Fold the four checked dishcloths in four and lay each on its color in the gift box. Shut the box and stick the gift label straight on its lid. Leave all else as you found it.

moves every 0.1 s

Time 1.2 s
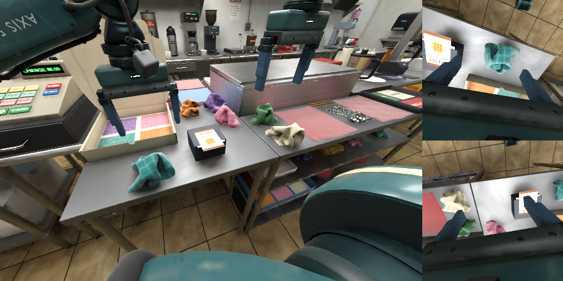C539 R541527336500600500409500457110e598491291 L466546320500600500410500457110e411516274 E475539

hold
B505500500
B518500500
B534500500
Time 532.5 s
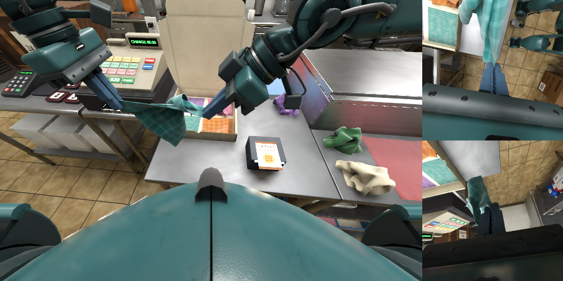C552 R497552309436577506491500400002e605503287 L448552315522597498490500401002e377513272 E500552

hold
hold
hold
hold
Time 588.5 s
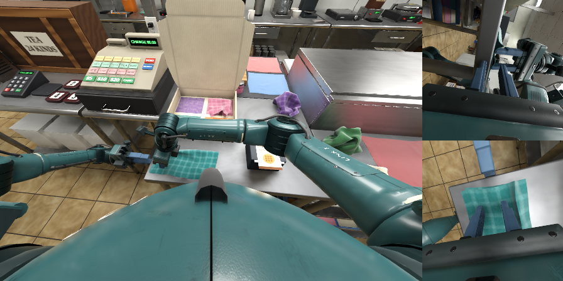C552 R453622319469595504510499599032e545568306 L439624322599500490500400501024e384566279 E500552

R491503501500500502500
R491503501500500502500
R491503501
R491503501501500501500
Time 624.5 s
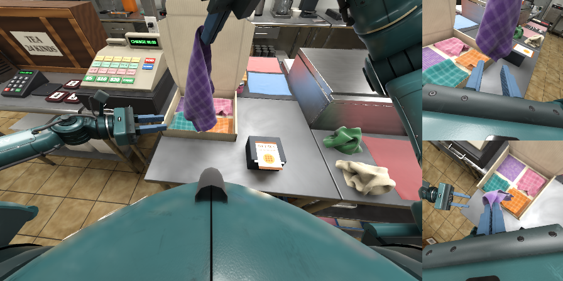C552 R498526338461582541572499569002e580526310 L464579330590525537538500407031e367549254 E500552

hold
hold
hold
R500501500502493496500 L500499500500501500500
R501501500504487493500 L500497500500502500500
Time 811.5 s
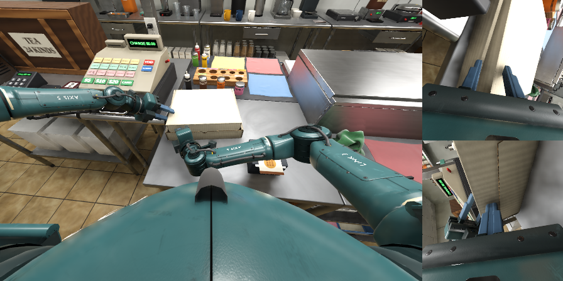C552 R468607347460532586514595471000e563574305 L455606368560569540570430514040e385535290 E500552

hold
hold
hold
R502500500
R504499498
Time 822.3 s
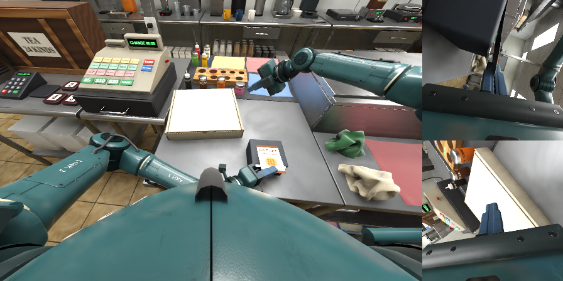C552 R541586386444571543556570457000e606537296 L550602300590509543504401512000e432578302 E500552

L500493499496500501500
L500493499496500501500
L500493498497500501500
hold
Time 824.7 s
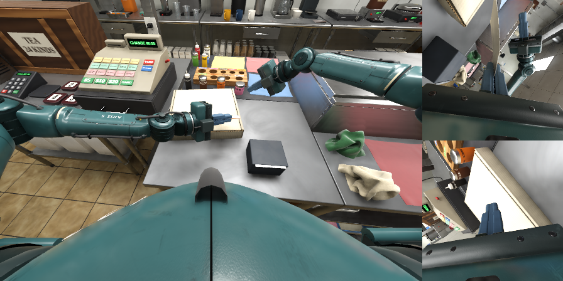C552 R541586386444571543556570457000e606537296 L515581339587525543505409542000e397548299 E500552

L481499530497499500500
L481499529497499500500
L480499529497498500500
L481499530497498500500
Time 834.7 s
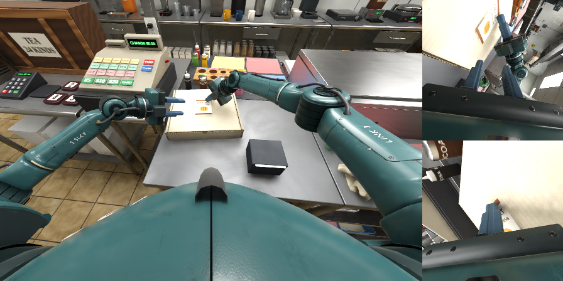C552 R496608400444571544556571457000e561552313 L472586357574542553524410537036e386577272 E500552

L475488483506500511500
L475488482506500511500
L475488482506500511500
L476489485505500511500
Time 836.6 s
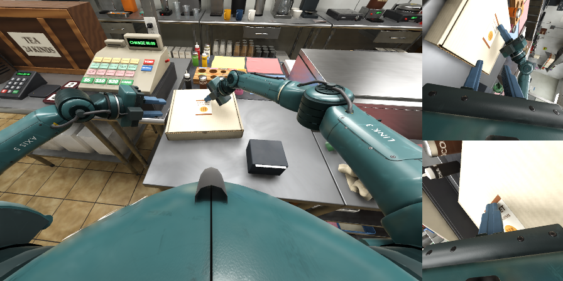C552 R494607399444571543556570457000e561550313 L459579347564550558543414527036e373564261 E500552

R486495495
R481500493
R486503495
R495506498
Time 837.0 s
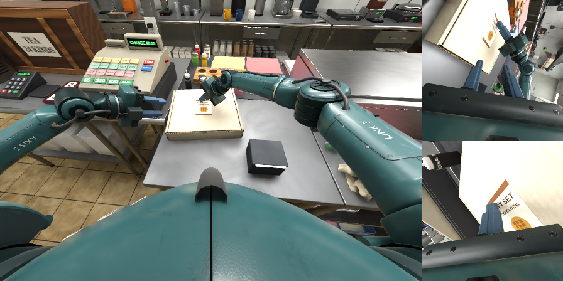C552 R488607397444571543556570457000e559549313 L459579347564550559543414527036e374564261 E500552

R501508500
R501508501
hold
R501505500
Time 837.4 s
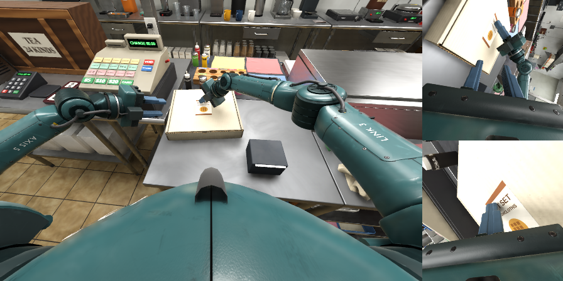C552 R488608397444571543556571457000e558551313 L459579347564550559543414527036e373564261 E500552

R502502498
R503499495
R503495493
R503492492
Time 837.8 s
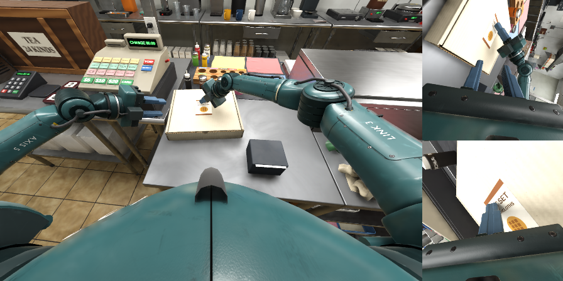C552 R489607395444571543556570456000e561548313 L459579347564550558543414527036e373564261 E500552

R506494485
R508499478e525482499
R507503485e515487499
R503507495e504499499
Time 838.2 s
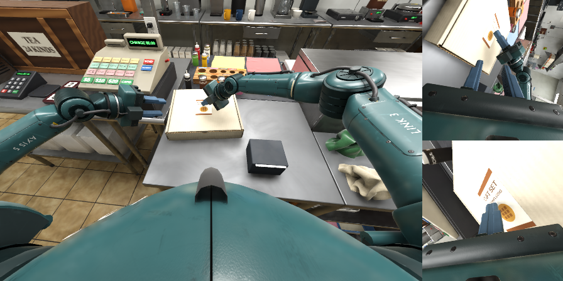C552 R491606389445571543556570457000e569542313 L459579347564550558543414527036e373564261 E500552

R500509500
R500509500
R500506500
hold
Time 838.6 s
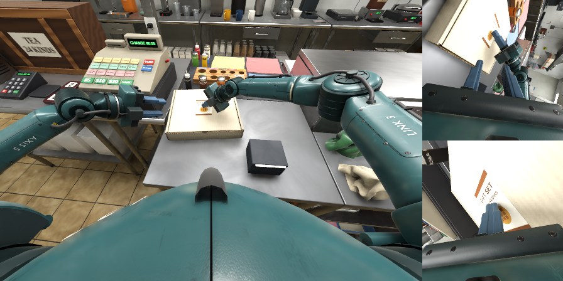C552 R492608389444570544556571457000e569544313 L459579347564550559543414527036e373564261 E500552

hold
R500502497
R500498494
R500495492
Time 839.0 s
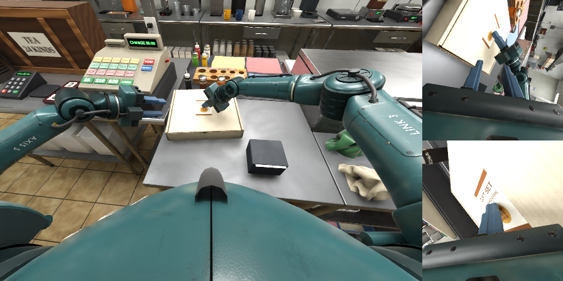C552 R492608388444571543556571457000e570543313 L459579347564550558543414527036e373564261 E500552

R501492491
R501493484
R502498476
R501503482e503482499
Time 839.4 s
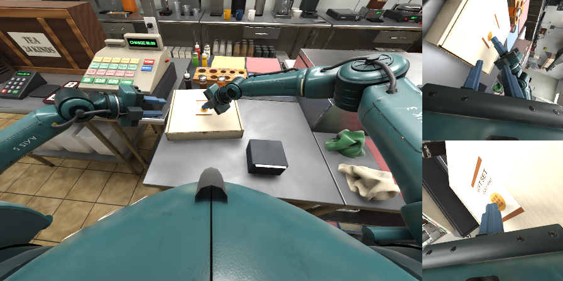C552 R492606380444571543556570457000e574536312 L459579347564550558543414527036e373564261 E500552

R500507494e497496501
R499509500
R500508500
hold
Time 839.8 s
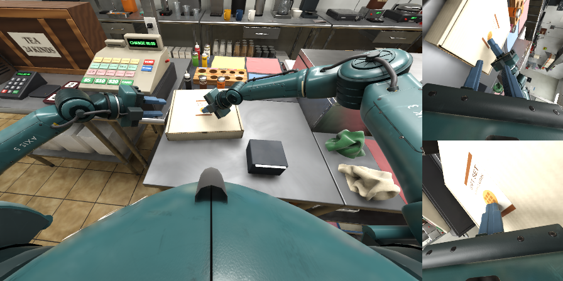C552 R492609379444571543556571457000e573535312 L459579347564550559543414527036e373564261 E500552

R501504500
hold
hold
R500504499
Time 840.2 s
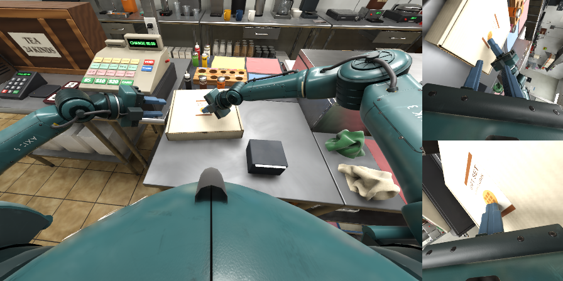C552 R492609379444571543556571457000e573536312 L459579347564550559543414527036e373564261 E500552

R500505499
R500506499
R501507499
hold
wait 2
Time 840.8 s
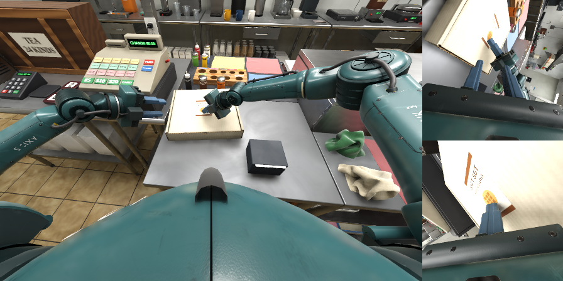C552 R492609379444570544556571457000e573536312 L459579347564550559543414527036e373564261 E500552

R501502501
R501498503
R501494506
R501491509
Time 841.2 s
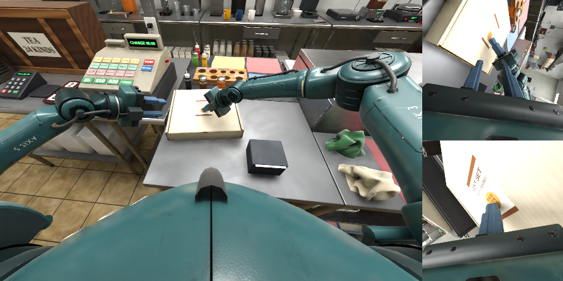C552 R492607381444571543556570457000e573536312 L459579347564550558543414527036e373564261 E500552

R500494518
R500499526
R500505518
R500508506
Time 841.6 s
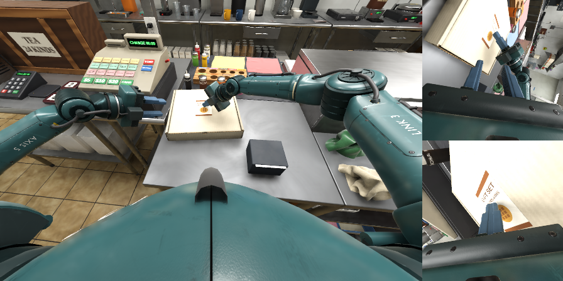C552 R492608388444571543556570456000e570543312 L459579347564550558543414527036e373564261 E500552

R500509500
R500509500
R500508500
hold
hold
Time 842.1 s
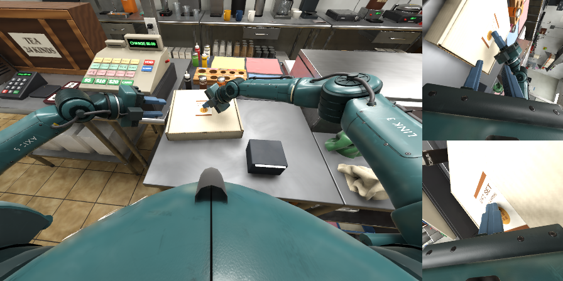C552 R492609389444570544556571457000e570545313 L459579347564550559543414527036e373564261 E500552

R502498499
R504488498e506486500
R505480498e506481501
R507477496500500500540
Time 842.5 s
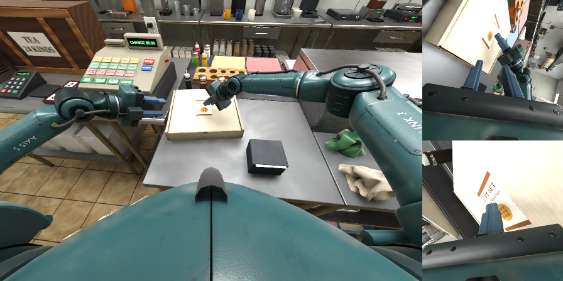C552 R494604388444571543556570457000e572540312 L459579347564550558543414527036e373564261 E500552

R516479489500500500540
R526480483500500500540
R530480480500500500539
R530481478
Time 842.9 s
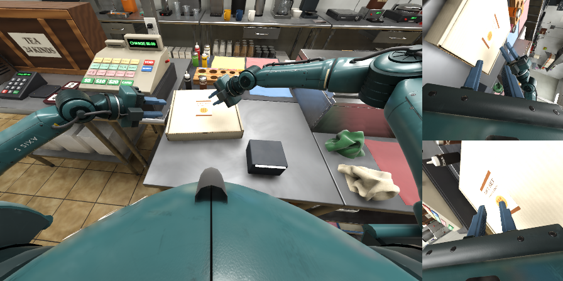C552 R503596381445571544556570457029e584532309 L459580347564550558543414527036e373564261 E500552

R530480478e534480482
R532480479499499500522e533482480
R533483480
R533488480
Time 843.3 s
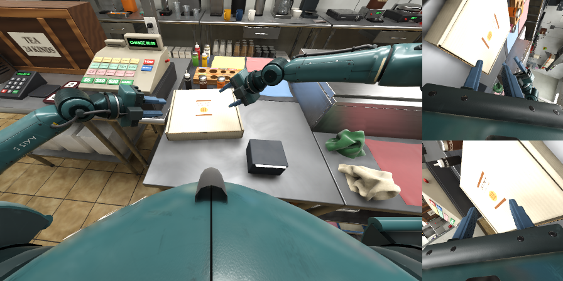C552 R517587372444571543556570457060e599524300 L459579347564550558543414527036e373564261 E500552

R532491481500500500500
R531491481
R531492480
R531492480e525498473
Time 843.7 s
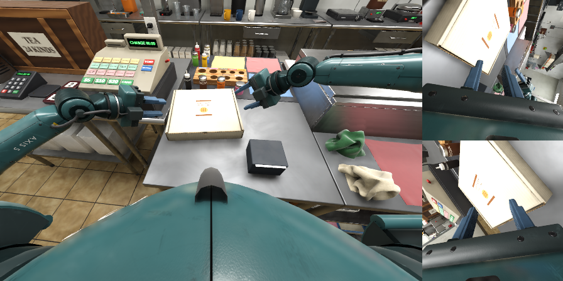C552 R531583364444571543556571457060e612524289 L459579347564550558543414527036e373564261 E500552

R531492481
R530491483
R530491483
R528490484
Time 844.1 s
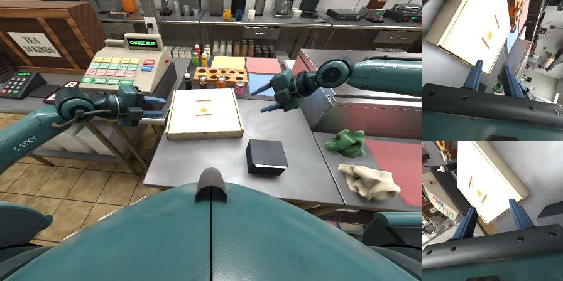C552 R544579355444571543556570457060e622525276 L459579347564550558543414527036e373564261 E500552

R517494490
hold
hold
hold
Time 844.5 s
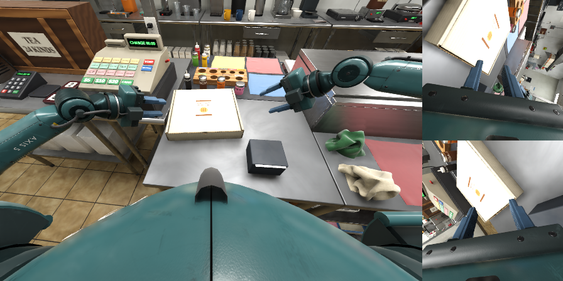C552 R549578353444571543556570457060e625526271 L459579347564550558543414527036e373564261 E500552

hold
hold
R500500500
hold
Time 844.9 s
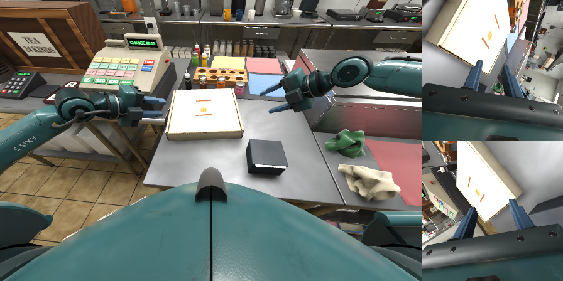C552 R549578353444571543556570457060e625526271 L459579347564550558543414527036e373564261 E500552

hold
hold
hold
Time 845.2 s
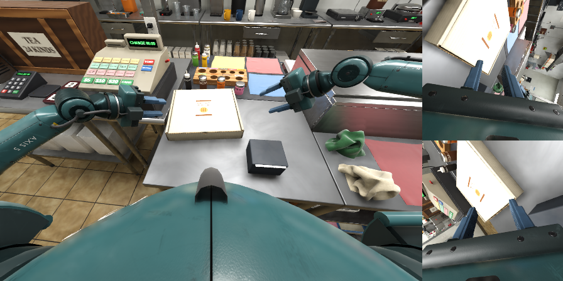C552 R549578353444571543556570457060e625526271 L459579347564550559543414527036e373564261 E500552

hold
hold
hold
hold
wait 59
done
